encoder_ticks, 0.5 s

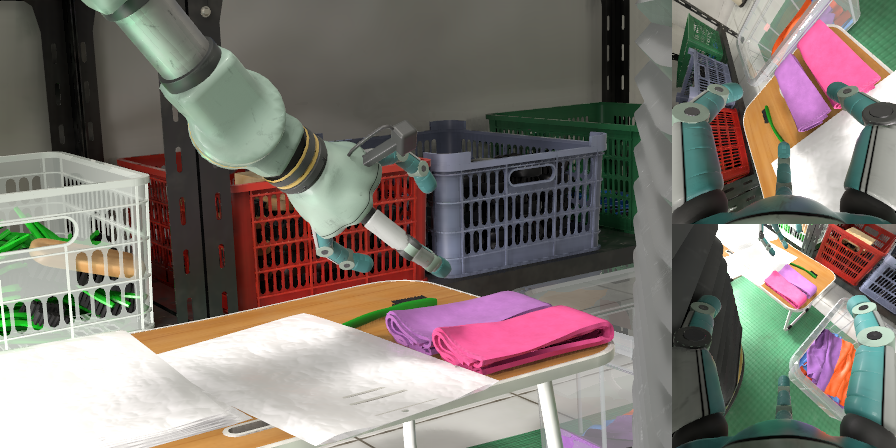R joints 10 43 -42 115 95 -48 67, 356 -54 457, 18 87 -46, 91 -32 -25, 142, tips 0 -82 147, 71 41 147, -71 41 147. L joints 22 73 -77 94 44 17 72, 413 368 383, 66 -49 -56, -73 -61 -32, 103, tips 0 61 147, 51 -29 147, -51 -29 147. Torso joints 30. Camera -608 178 594, 95 24 -19, 24 -97 -5
2159,2533,1575,3356,3132,1496,2807,142,0,-82,147,71,41,147,-71,41,147,2303,2876,1173,3122,2545,2240,2871,103,0,61,147,51,-29,147,-51,-29,147,30

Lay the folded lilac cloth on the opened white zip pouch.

2158,2531,1574,3353,3133,1497,2802,142,0,-82,147,71,41,147,-71,41,147,2610,2738,868,3013,2359,2197,3090,87,0,54,147,44,-25,147,-44,-25,147,30
